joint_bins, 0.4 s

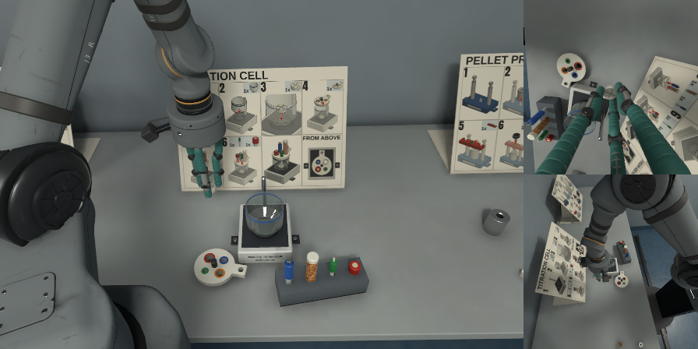R joints -22 45 38 121 -6 24 1, 503 -65 138, 0 0 -100, 50 86 0, 26. Torso joints 907. Base. Camera -68 -196 702, 73 2 -69, 0 -100 -3

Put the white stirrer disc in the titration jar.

136 144 117 129 125 140 101 36 128 128 128 128
